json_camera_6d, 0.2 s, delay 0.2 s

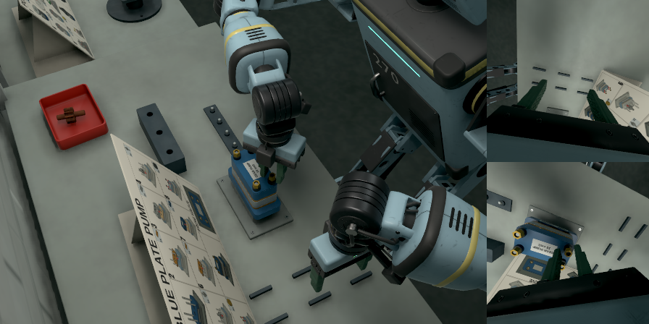R 59 24 1047, 1 62 79, 88 37 -31, 25. L 161 186 857, 1 61 79, -89 36 -26, 78. Base. Camera 992, -1 -61 -79
{"right": {"position": [0.059, 0.024, 1.047], "rotation": [0.482, -0.693, 0.536, 0.876, 0.373, -0.305], "gripper": 0.025}, "left": {"position": [0.161, 0.186, 0.857], "rotation": [0.447, 0.703, -0.554, -0.895, 0.361, -0.264], "gripper": 0.078}, "base": [0.000, 0.000, 0.000]}

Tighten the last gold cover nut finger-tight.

{"right": {"position": [0.059, 0.024, 1.047], "rotation": [0.215, -0.771, 0.599, 0.976, 0.161, -0.143], "gripper": 0.000}, "left": {"position": [0.161, 0.186, 0.858], "rotation": [0.447, 0.703, -0.554, -0.895, 0.361, -0.263], "gripper": 0.078}, "base": [0.000, 0.000, 0.000]}
